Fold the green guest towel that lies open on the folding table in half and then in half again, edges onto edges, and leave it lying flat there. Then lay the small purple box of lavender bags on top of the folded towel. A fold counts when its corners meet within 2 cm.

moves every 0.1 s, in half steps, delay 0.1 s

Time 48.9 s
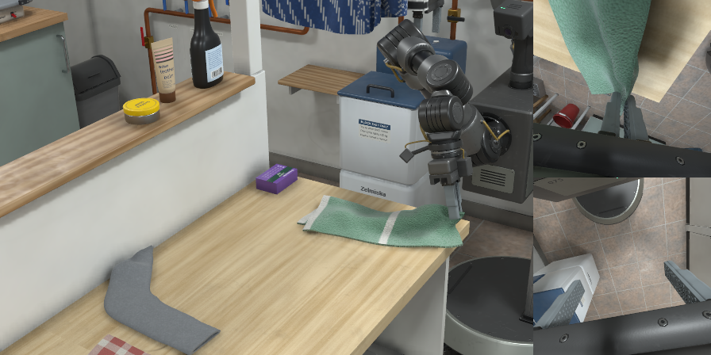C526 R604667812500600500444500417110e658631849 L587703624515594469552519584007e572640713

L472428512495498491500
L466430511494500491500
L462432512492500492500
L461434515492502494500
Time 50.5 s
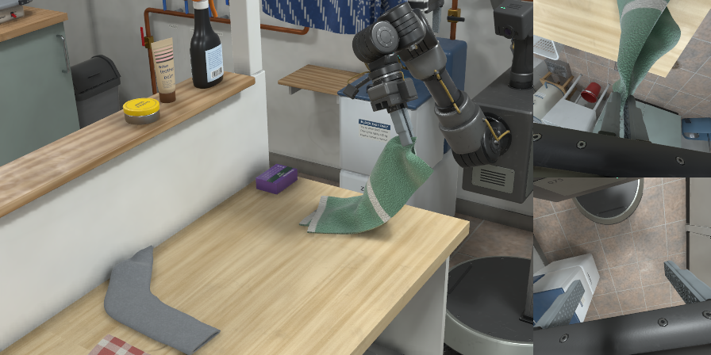C526 R604667812500600500444500417110e658631849 L563667629528586456560520577007e577636719

hold
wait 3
L499502488495504491500
L495504474490508480500
L491508467489510474500
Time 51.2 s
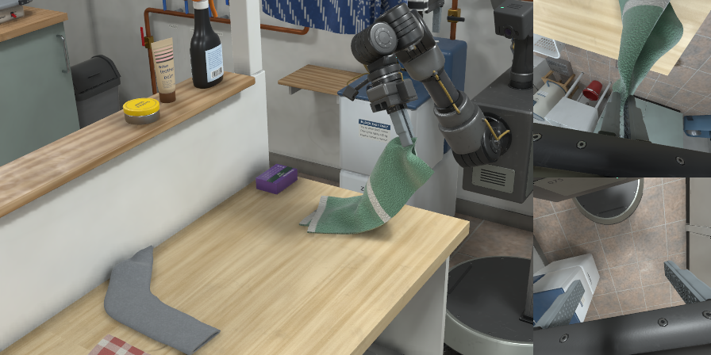C526 R604666812500600500444500417110e658631849 L563667628530583454562519576007e575637719

L491508465486510473500
L492508463485512475500
L492510463484516478500
L490512463480520481500
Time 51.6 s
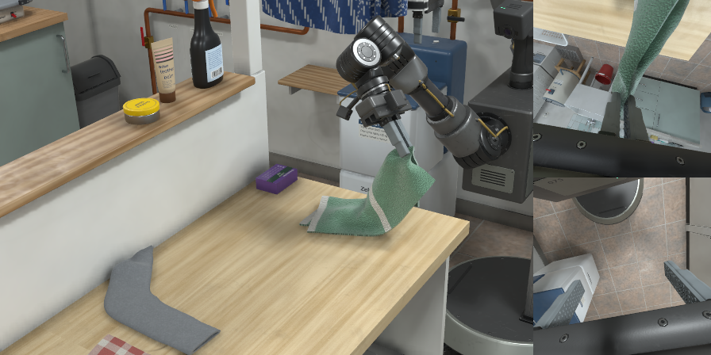C526 R604667812500600500444500417110e658631849 L561669619541570442572514568007e560649718

L488512464479522483500
L486510464480522487500e448556520
L487510466480522487500
L490508470482522488500
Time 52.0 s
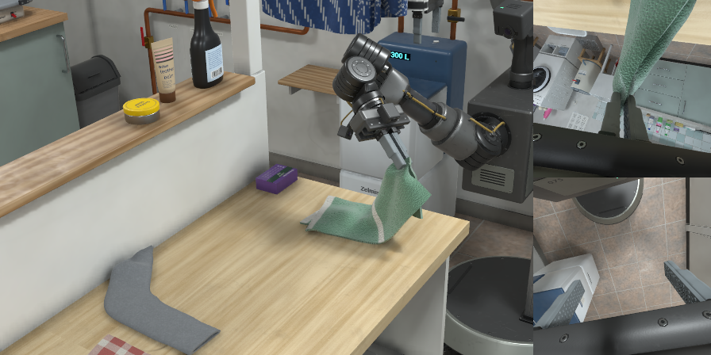C526 R604667812500600500444500417110e658631849 L558672611538556427583514554007e548661721

L491508475485518490500
L494504485490510494500
L498500494495504497500
hold
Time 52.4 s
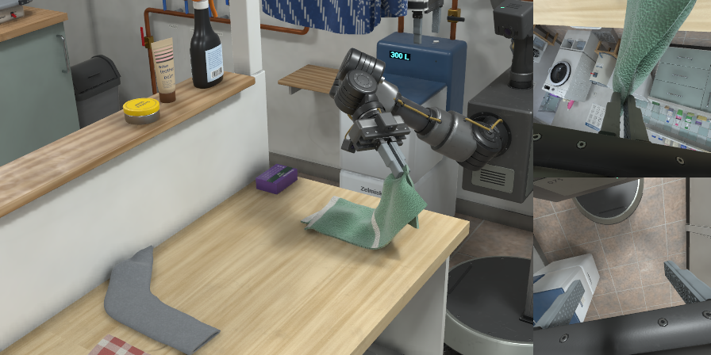C526 R603667811500600500444500417110e658631849 L557673608535549420588513546007e544667722

hold
hold
hold
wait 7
L489484513498504499500
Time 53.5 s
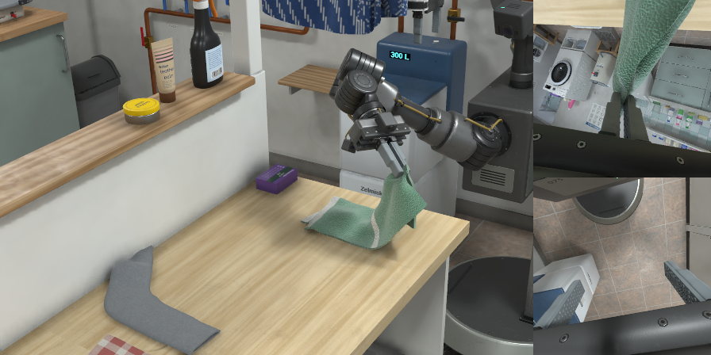C526 R604667812500600500444500417110e658631849 L557673608534549420588513546007e544668722

L478466527495508497500
L469450539491510498500
L468446542491510498500
L465444540491510496500
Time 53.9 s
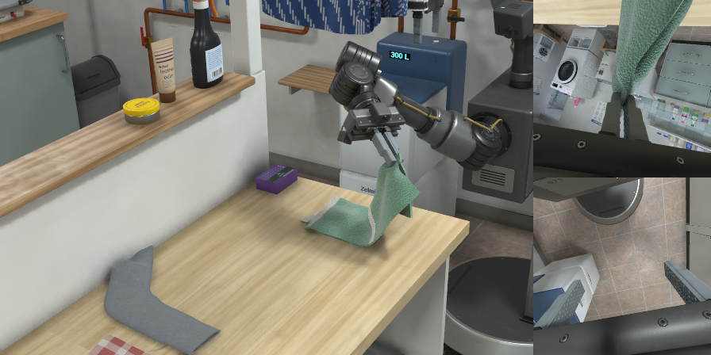C526 R604667812500600500444500417110e658631849 L552666614531545416590514541007e544666729

L462448537491512496500
L455460527494520500500
L448472514496530501500
L444484501498534501500
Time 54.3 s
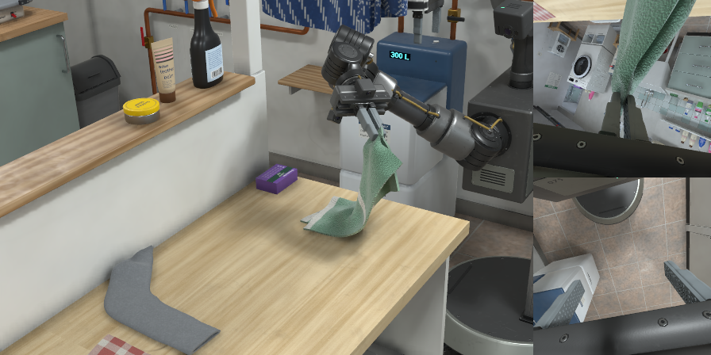C526 R603667812500600500444500417110e658631849 L543656620521540411595514529006e545664735

L445492494498536501500
L446496492499536502500
L447496494499536502500
L453496496499532502500
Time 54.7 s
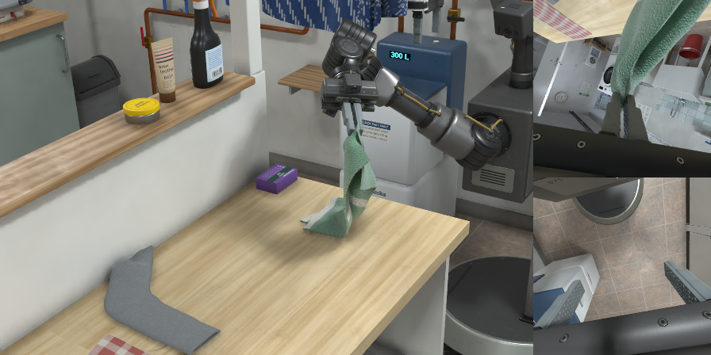C526 R603667812500600500444500417110e658631849 L532655619498539408599515505006e547661735

L462498496501526502500
L477498498501516502500
hold
hold
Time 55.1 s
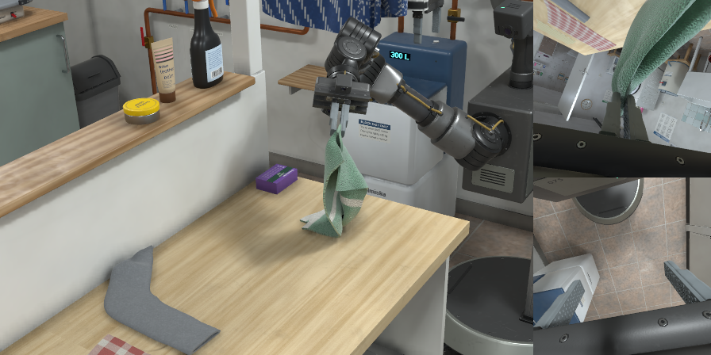C526 R604667812500600500444500417110e658631849 L525654618484539409598516490006e548659734

hold
hold
L500500500
hold
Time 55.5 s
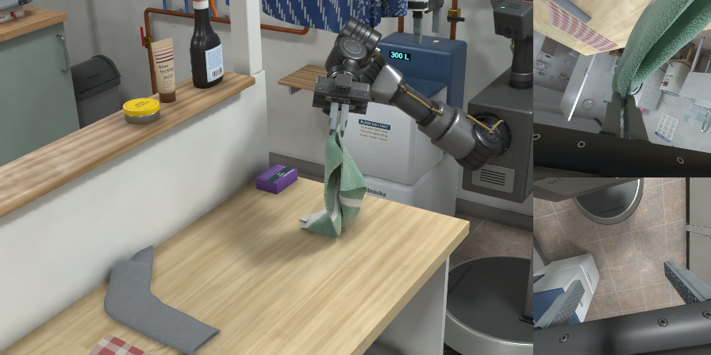C526 R604667812500600500444500417110e658631849 L525654618484539409598516490006e548659734

hold
hold
hold
hold
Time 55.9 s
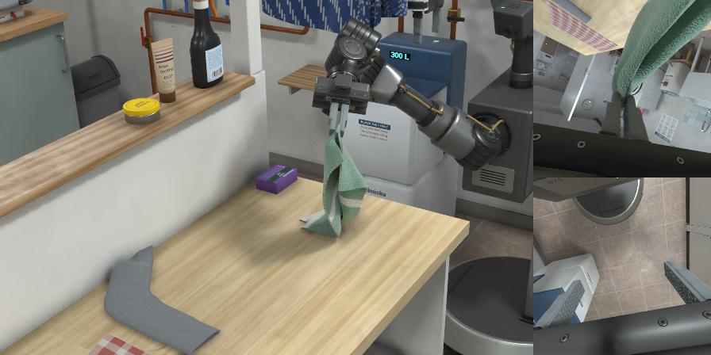C526 R604667812500600500444500417110e658631849 L525654618484539409598516490006e548659734

hold
hold
hold
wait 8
L488514485502510501500
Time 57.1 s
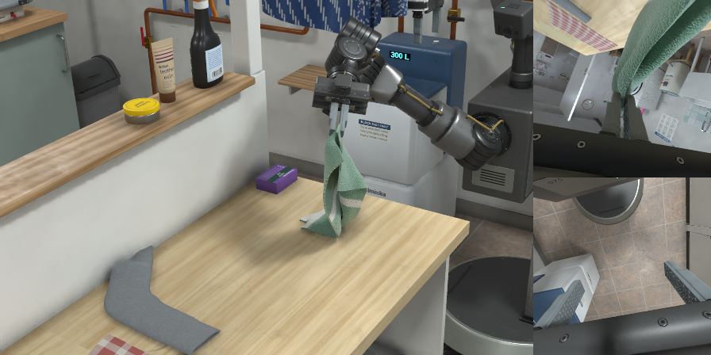C526 R604667812500600500444500417110e658631849 L525654618484539409598516490006e548659734

L476530471506518500500
L466544459509522502500e513488455
L461546457511522501500e515488448
L463548456511522503500
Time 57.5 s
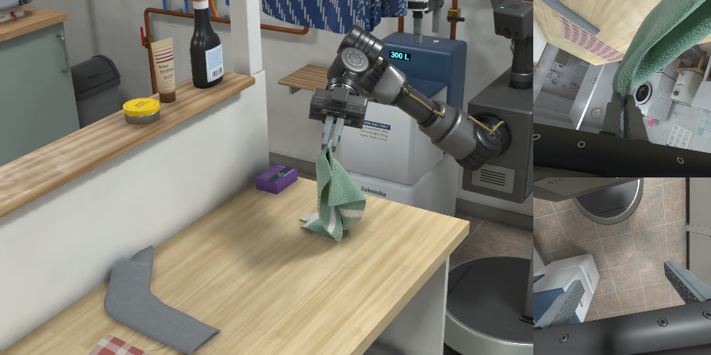C526 R604667811500600500444500417110e658631849 L520661612473543414596518479006e550658728

L467548455511522503500
L479554454515516502500
L491556453517510502500
L500556452519504501500
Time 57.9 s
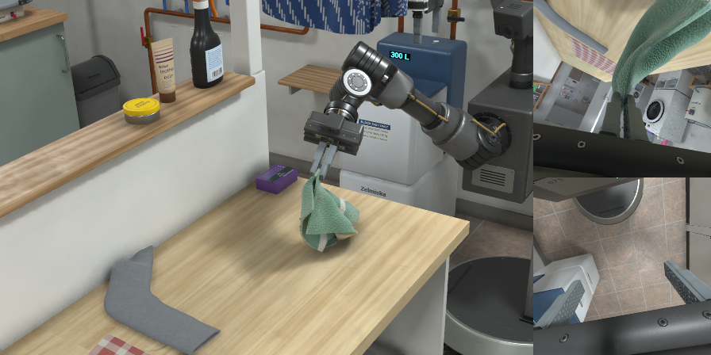C526 R604667812500600500444500417110e658631849 L514672602462551423593522469006e553657715

L506554453519500501500
L524550458519494501500
L546544465518486504500
L561534471518482504500
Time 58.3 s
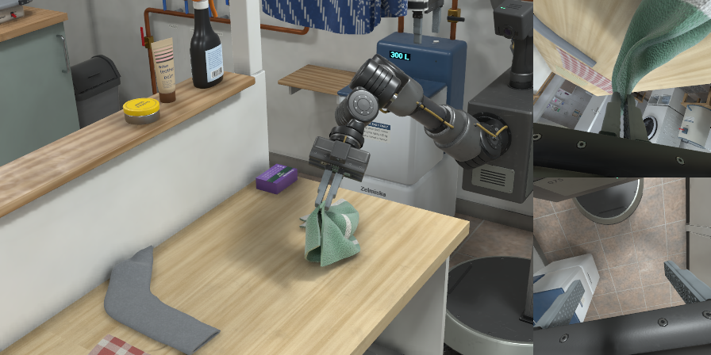C526 R604667811500600500444500417110e658631849 L519684592464562430593527477006e558658700

L566530476516478504500
L570528477516476504500
L570528483516474504500e517490487
L573524493514472505500e512488499
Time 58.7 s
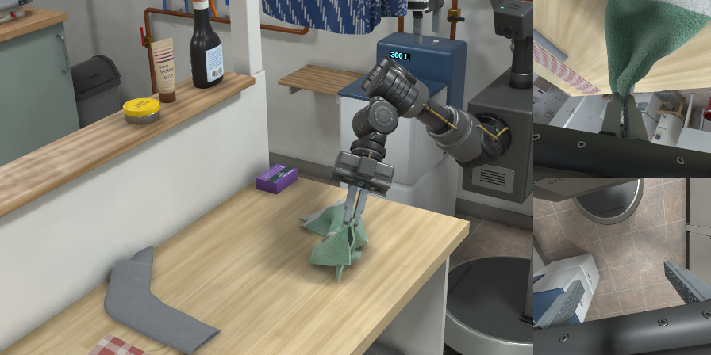C526 R603667811500600500444500417110e658631849 L533690588474569432595532496006e562656695

L573520503512472505500
L577520508510472506500
L575520509510472506500
L566518507509474504500
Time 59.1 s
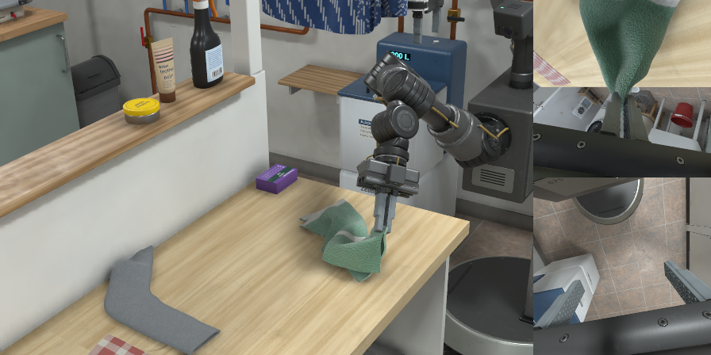C526 R604667812500600500444500417110e658631849 L546694589483572433593535514006e563655697

L553512506509478504500
L532508504
L513502501502494499500
L502500499
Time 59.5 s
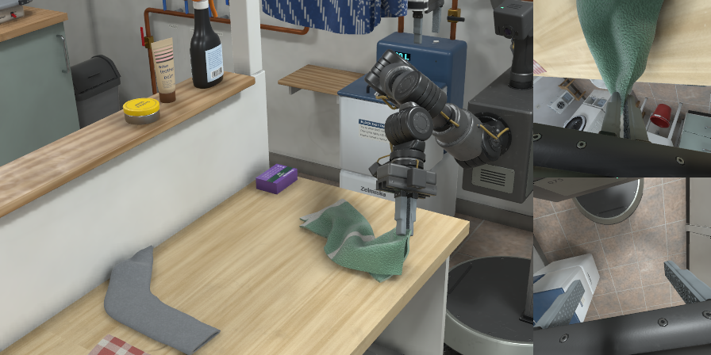C526 R604667812500600500444500417110e658631849 L556697590489575435589536527006e563654697

hold
hold
hold
L522504511502490501500
L544510523505480503500
